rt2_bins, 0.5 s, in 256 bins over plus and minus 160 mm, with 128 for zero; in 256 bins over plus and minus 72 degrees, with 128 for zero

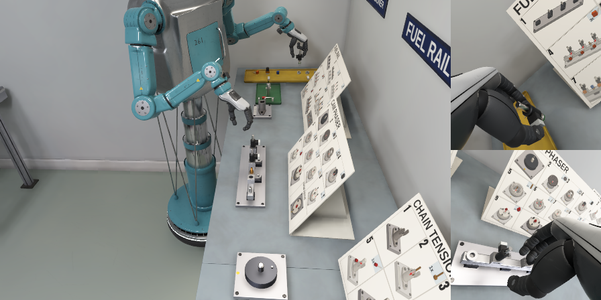R 399 -170 1024, 0 0 -100, 100 0 0, 37, tips 15 21 124, 21 73 125, 4 73 125. L 286 528 1037, -1 -2 -100, -86 -51 1, 20, tips 15 -21 124, 15 -68 125, 6 -44 63. Base. Camera 1037 -1072 1704, -51 63 -58, 80 59 -6

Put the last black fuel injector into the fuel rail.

0 128 128 128 128 128 128 157 128 128 128 128 128 128 128 128 128 130 99 128 128 129 91 243 128 128 128 128 128 128 128 127 128 128 128 128
